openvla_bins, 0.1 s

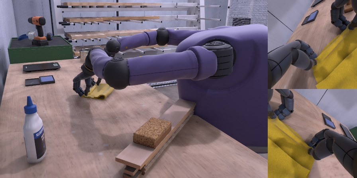R -189 -30 1245, 6 96 27, -99 3 10, 1, tips 18 34 103, 26 51 105, 7 51 105. L -220 18 1103, 8 93 35, 94 4 -33, 1, tips 18 -35 104, 26 -52 105, 7 -52 105. Camera 389, 0 -95 -32

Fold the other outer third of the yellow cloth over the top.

129 126 127 128 127 131 0 128 128 128 128 128 128 128 128 128 129 126 127 129 127 131 0 128 128 128 128 128 128 128 128 128
